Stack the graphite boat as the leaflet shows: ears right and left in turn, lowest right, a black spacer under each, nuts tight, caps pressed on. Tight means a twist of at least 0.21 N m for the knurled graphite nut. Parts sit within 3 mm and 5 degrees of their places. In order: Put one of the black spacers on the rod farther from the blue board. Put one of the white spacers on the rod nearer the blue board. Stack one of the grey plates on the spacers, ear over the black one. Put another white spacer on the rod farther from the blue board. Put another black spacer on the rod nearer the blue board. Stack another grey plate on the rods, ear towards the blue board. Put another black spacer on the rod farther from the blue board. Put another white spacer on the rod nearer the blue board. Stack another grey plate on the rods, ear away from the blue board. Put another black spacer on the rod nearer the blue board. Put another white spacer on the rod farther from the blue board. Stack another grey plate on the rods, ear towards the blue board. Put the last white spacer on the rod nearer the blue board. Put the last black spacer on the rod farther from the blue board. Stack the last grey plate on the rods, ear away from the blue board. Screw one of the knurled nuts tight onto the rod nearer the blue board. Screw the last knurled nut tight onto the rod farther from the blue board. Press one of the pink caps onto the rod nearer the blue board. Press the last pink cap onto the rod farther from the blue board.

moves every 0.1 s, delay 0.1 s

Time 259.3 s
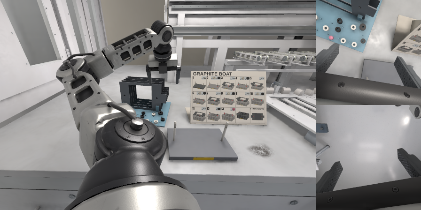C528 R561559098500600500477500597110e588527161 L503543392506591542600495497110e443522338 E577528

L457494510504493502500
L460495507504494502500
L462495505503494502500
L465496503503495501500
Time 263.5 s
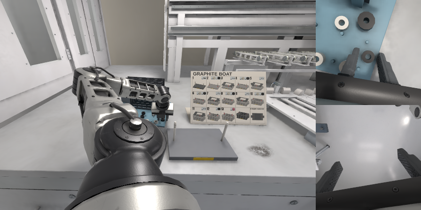C528 R561559098500600500477500597110e589527161 L506602402503590543600500491036e447528341 E577528

hold
hold
hold
hold
L500489500
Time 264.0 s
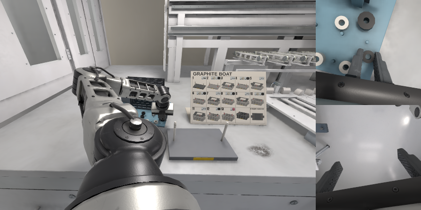C528 R561559098500600500477500597110e589527161 L506602402504590543600500491021e447528341 E577528

L502477499
L510466492500501500500e496499497
L520460485500503500500e498503499
L529462479500504500500
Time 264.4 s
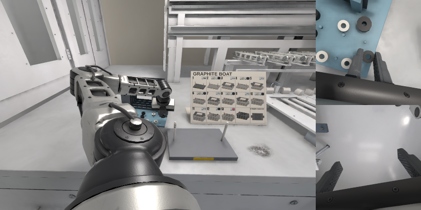C528 R561559098500600500477500597110e589527161 L508593401504590543600500491021e446527340 E577528

L535468474500505500500
L538471472500506500500
L539472471500506500500
L539475470499506500500
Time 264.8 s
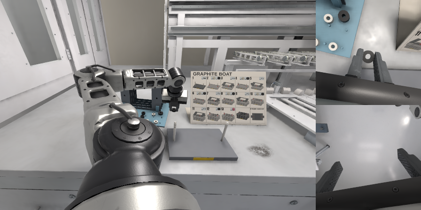C528 R561559098500600500477500597110e589527161 L522578391507590543599500483021e450528343 E577528

L541478469499506500500
L542482468500506500500
L543487467500506500500
L543493466500507500500
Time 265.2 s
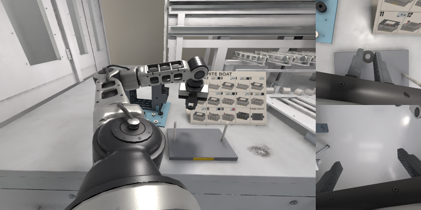C528 R561559098500600500477500597110e589527161 L539569377511590542597500474021e462530349 E577528

L544497466500507500500
L544500466500507500500
L542503467500507500500
L534503473500506499500
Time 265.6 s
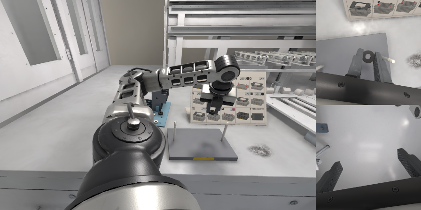C528 R561559098500600500477500597110e589527161 L558567362515590541594500465021e482534354 E577528

L524502480500504499500
L513501490
L504501497500501500500
hold
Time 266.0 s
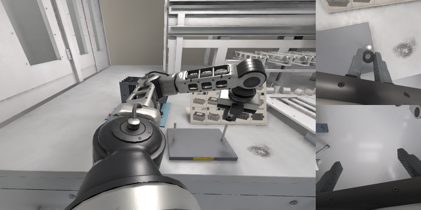C528 R561559098500600500477500597110e588527161 L570568354518590540591500459021e494536354 E577528

hold
L502504505
L504508509
L505509511
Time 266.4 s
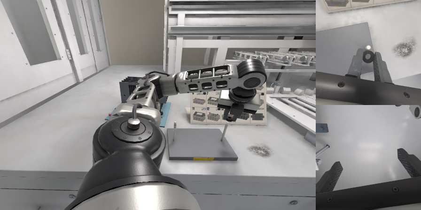C528 R561559098500600500477500597110e589527161 L570569355518590540591500459021e493537355 E577528

L505509509
L503508506
L501506502
L500506500
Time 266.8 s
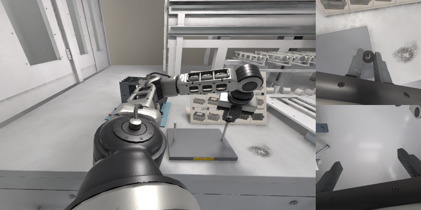C528 R561559098500600500477500597110e588527161 L572572358518590540591500459021e494537354 E577528

L500507500
L500511500
L500517500
L500529500
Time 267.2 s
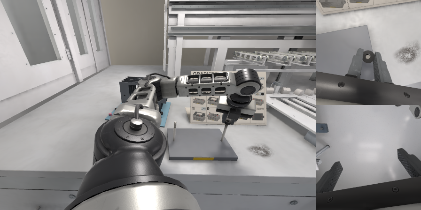C528 R561559098500600500477500597110e589527161 L572576358518590540591500459021e493538354 E577528

L500539500e498503500
L500542500
L500539500
L499529500
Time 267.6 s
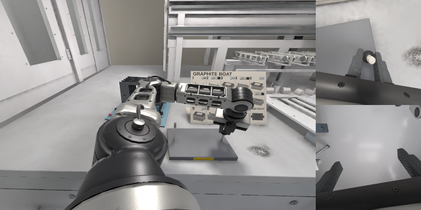C528 R561559098500600500477500597110e589527161 L572590358518590540591500459021e492540354 E577528

L500517500
L500507500
L500502500500500500515
hold
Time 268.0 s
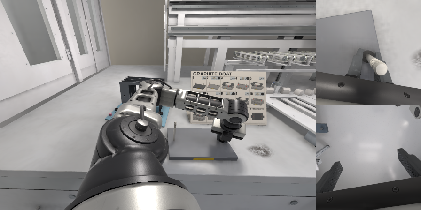C528 R561559098500600500477500597110e589527161 L572599358518590540591500459021e492542354 E577528

hold
hold
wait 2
L500489500
L500477500
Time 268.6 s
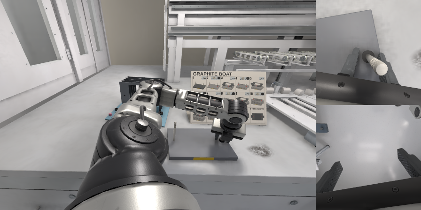C528 R561559098500600500477500597110e589527161 L572599358518590540591500459036e492541354 E577528

L500462500
L500452500
L499449500500498500500
L497454501499494498500
